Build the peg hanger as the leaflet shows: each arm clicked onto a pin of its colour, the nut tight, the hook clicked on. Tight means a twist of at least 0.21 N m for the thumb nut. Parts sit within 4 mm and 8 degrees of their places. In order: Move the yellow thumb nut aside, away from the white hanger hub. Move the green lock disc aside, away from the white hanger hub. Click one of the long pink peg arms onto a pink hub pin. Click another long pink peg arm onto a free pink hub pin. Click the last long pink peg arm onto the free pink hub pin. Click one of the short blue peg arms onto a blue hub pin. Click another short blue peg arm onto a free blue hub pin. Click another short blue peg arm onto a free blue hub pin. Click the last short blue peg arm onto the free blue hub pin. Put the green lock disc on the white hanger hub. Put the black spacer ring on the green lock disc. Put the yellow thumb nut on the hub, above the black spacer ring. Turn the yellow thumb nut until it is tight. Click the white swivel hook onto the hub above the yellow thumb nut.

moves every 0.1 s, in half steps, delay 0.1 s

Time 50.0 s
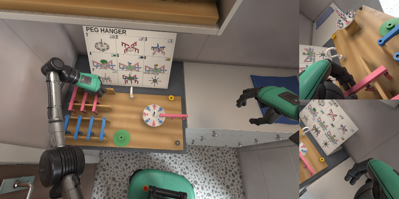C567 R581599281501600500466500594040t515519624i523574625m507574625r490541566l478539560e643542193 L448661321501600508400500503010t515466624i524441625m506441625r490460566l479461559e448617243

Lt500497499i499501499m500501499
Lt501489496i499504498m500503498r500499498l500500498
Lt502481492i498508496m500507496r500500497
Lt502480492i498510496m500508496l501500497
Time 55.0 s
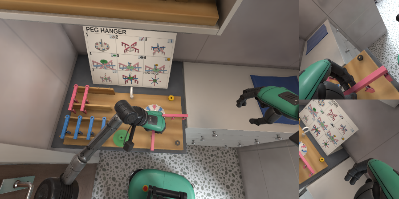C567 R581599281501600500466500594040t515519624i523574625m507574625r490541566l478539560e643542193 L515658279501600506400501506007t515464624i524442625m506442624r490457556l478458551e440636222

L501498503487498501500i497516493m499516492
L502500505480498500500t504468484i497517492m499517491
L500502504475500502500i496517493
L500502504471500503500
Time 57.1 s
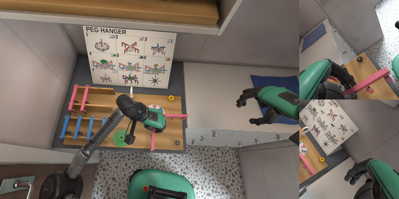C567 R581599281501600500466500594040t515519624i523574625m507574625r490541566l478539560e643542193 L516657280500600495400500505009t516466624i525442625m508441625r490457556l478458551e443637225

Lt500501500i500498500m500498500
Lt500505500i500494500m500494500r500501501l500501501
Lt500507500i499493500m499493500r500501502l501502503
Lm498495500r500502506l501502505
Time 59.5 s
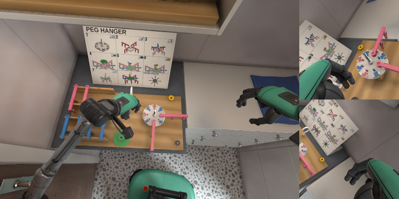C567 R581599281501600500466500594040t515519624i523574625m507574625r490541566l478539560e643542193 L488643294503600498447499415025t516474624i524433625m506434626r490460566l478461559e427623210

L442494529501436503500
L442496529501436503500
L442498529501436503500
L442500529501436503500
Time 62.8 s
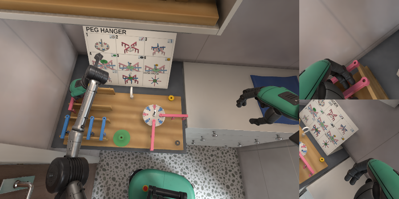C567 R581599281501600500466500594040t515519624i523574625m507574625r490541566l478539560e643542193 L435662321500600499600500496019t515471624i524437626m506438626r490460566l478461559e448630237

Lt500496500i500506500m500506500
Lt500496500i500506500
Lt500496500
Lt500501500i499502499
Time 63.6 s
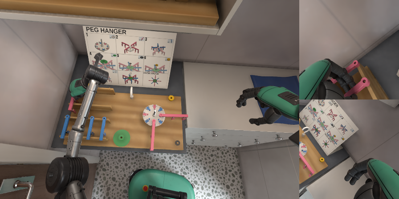C567 R581599281501600500466501594040t515519624i523574625m507574625r490541566l478539560e643542193 L435662321500600499600500496007t515466624i524443625m506445625r490460563l479461557e448630237

L500500500i498510496m500510495r500500497l500500498
Ll501500498
Lr500500497l501499498
Lr500500497l500499498
hold
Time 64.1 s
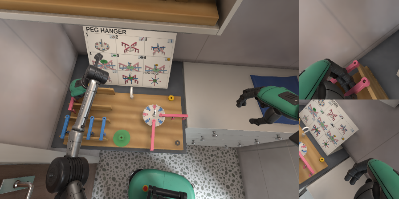C567 R581599281501600500466500594040t515519624i523574625m507574625r490541566l478539560e643542193 L435662321500600499600500496007t515466624i523444625m507445625r491460560l479460554e448630237

Lr500499498l500500498
L500496500
L503488499r499499498l500499498
L504474500
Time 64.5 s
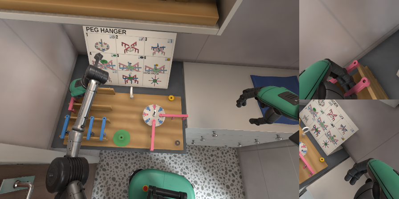C567 R581599281501600500466501594040t515519624i523574625m507574625r490541566l478539560e643542193 L435661321500600499600500496007t515466624i523444625m507445625r491459558l479460552e448629237

L513466499
L526464500r500498499
L538464499
L543460501502502501500e485456511
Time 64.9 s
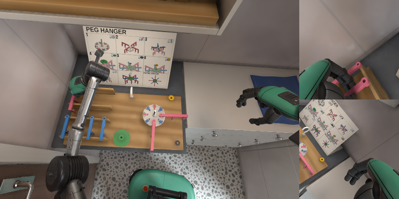C567 R581599281501600500466500594040t515519624i523574625m507574625r490541566l478539560e643542193 L439654321500600499600500496007t515466624i523444625m507445625r490458556l478459551e449628239

L549460497e461416509
L552460490e463402510
L555466484499506497500e473416506
L556472481497528497500e475448492
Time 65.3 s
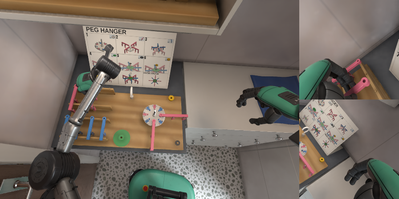C567 R581599281501600500466501594040t515519624i523574625m507574625r490541566l478539560e643542193 L450646320499600501600501494007t515466624i523444625m507445625r490457556l478459551e442610241

L560482478497546497500e474476480
L561490474499554497500
L560496471499556497500
L558498471498556499500
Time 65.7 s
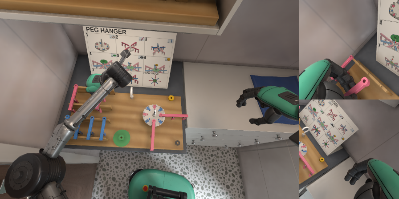C567 R581599281501600500466501594040t515519624i523574625m507574625r490541566l478539560e643542193 L463642315500600500592500462007t515466624i523444625m507445625r490457556l478459551e436607236

L558502471498556499500
L561504469499558497500
L561508469499558497500
L559510469499556497500
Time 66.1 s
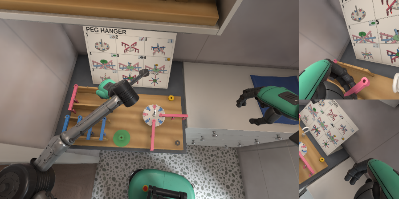C567 R581599281501600500466501594040t515519624i523574625m507574625r490541566l478539560e643542193 L476643309500600500568500427007t515466624i523444625m507445625r490457556l478459551e432606230

L559514469499556497500
L558516471499556497500
L558518471498556499500
L558518471500556500500
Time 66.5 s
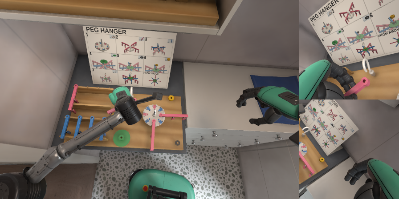C567 R581599281501600500466501594040t515519624i523574625m507574625r490541566l478539560e643542193 L489646302500600500532500405007t515466624i523444625m507445625r490457556l478459551e429606226

L552520474501552498500
L538524482499538497500
L523528488499524497500t501480492i499509497
L509526493500512500500
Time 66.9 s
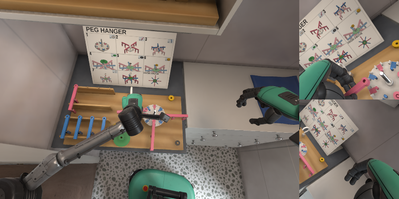C567 R581599281501600500466500594040t515519624i523574625m507574625r490541566l478539560e643542193 L499651297500600500499500400007t515466624i523444625m507445625r490457556l478459551e428607224

L501520498500506500500
hold
hold
hold
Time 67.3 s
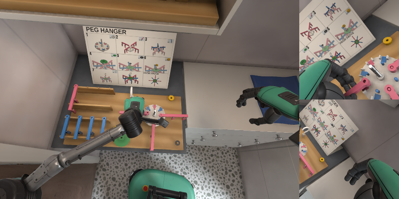C567 R581599281501600500466500594040t515519624i523574625m507574625r490541566l478539560e643542193 L499655297500600500495500400007t515466624i524444625m507444625r490457556l478459551e428607223

L502498501499506502500
L504498502500510504500
L502500501
L500504500
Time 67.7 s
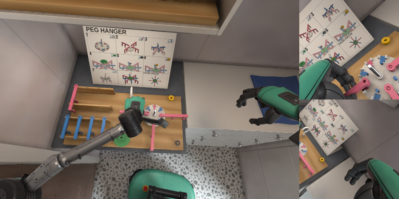C567 R581599281501600500466500594040t515519624i523574625m507574625r490541566l478539560e643542193 L500654297498600500491500400007t515466624i524444625m507444625r490457556l478459551e428607223

L500508500
L500510500
L500510500
L500508500500502500500
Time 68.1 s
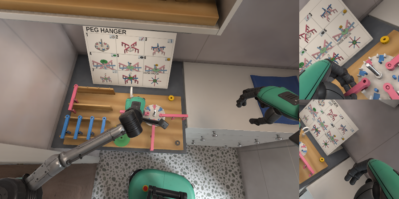C567 R581599281501600500466500594040t515519624i523574625m507574625r490541566l478539560e643542193 L500656297498600500491500400007t515466624i524444625m507444625r490457556l478459551e428608223

hold
hold
hold
hold
L501500498501498503500t502477491i497511496m498512494
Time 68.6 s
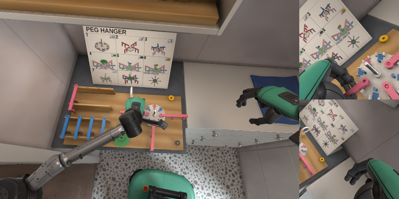C567 R581599281501600500466500594040t515519624i523574625m507574625r490541566l478539560e643542193 L500657297498600500490500401007t515466624i524444625m507444625r490457556l478459551e428608223

L501500498501498507500t503468485i496515494m498517491
L504500500500500515500t504467484i496516493
L504502500501500522500t504466484i497517493
L504502500501500529500
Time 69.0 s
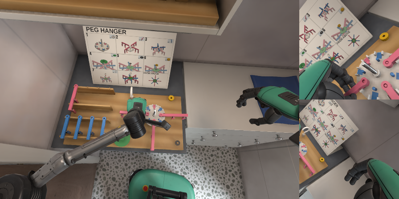C567 R581599281501600500466500594040t515519624i523574625m507574625r490541566l478539560e643542193 L500657297488599501491499400006t514465623i523444625m505445626r490457556l478459551e430610227

L506502501502500531500
L506502501502500531500
L505504498502500527500i495515493m500518489
L503502497501500518500
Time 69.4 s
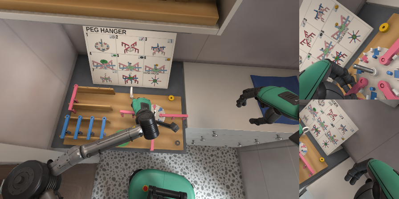C567 R581599281501600500466500594040t515519624i523574625m507574625r490541566l478539560e643542193 L500658297468595502491499400006t514465624i525445625m505444626r490457556l478459551e437613234

L501502498499502506500
L496500500499502487500
L494500499497500471500
L492498499497500466500
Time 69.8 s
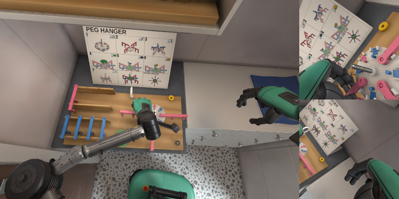C567 R581599281501600500466500594040t515519624i523574625m507574625r490541566l478539560e643542193 L500658297475597501491499400006t514465624i524444625m505444626r490457556l478459551e434612231

L494496499496500468500
L496496500498500480500
hold
hold
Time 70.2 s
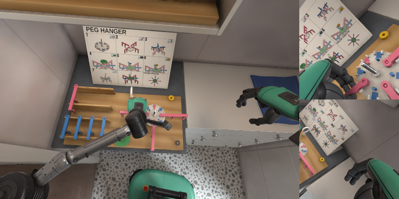C567 R581599281501600500466500594040t515519624i523574625m507574625r490541566l478539560e643542193 L500657297490600500490499400006t515465624i524444625m505445625r490457556l478459551e430610226

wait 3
L498498499
hold
hold
Lt502482494i499508497m500509496
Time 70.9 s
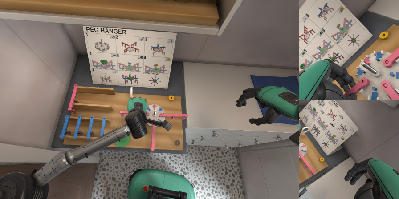C567 R581599281501600500466500594040t515519624i523574625m507574625r490541566l478539560e643542193 L500657297490600500490499400006t515465624i524444625m505445625r490457556l478459551e430610226

Lt499500500i500501500m500501500
Lt500501500i500499500m500499500
Lt500501500i499498500m500498500
Lt500501499i499498499m500498499
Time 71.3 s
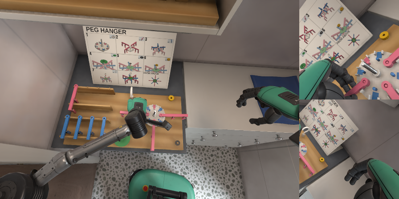C567 R581599281501600500466500594040t515519624i523574625m507574625r490541566l478539560e643542193 L500657297490600500490499400010t515468624i524443626m506444626r490457556l478459551e430610226

Lt500502500i500497500m500497500
L500498500t500507500i500492500m500491500r500500503l500500502
Lt500506500r500501504l500501503
Lt500503500r500502507l501502506
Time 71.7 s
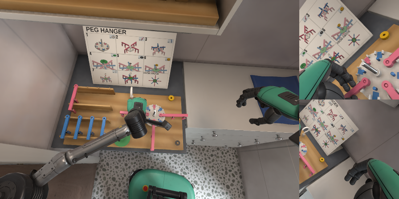C567 R581599281501600500466500594040t515519624i523574625m507574625r490541566l478539560e643542193 L499657297490600500490499400020t515472624i524437625m506437626r490458557l478459552e430610226

hold
Li500499500r500500504l500500503
L500498500r500500502l500500502
Lr500500502l500500502
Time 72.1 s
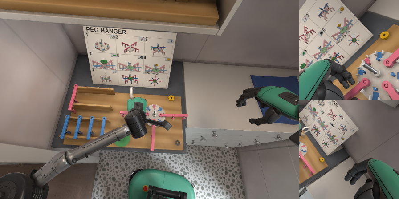C567 R581599281501600500466500594040t515519624i523574625m507574625r490541566l478539560e643542193 L500657297490600500490499400025t515473624i523433625m506434626r490459564l478460558e430610226

hold
L498492499r500500502
L496480500500498500500r500501501
L473474508501484498500
L437476521501460498500
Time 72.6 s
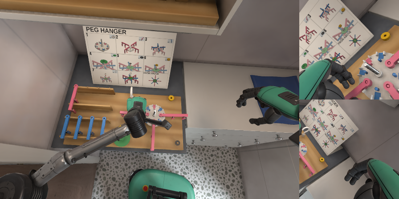C567 R581599281501600500466500594040t515519624i523574625m507574625r490541566l478539560e643542193 L499654297490600500492499400025t515473624i523433625m506434626r490460566l479461559e429608225

L409480531502444496500e490480487
L394482533502438496500e490480487
L390484533503434499500e494488493
L390488533503434499500
